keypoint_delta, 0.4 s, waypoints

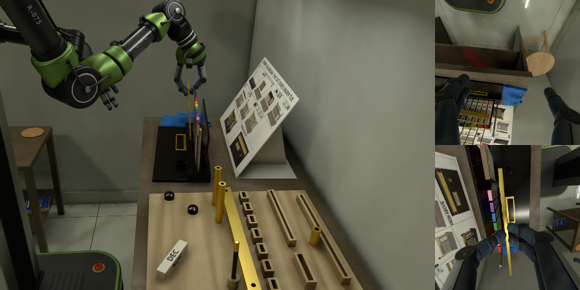R -61 409 1098, -4 100 8, -100 -3 -9, 0, tips 0 -10 145, 12 7 146, -12 7 146. L -330 502 1223, 47 88 7, -15 1 99, 126, tips 0 72 146, 12 -71 147, -12 -71 147. Base. Camera 1423, 4 48 88, 100 -7 0

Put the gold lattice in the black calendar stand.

R502539513500499502509500502t500509496i500492497m500491496 L500500500501500496500500505t500500500i500501500m500500501 B500500500
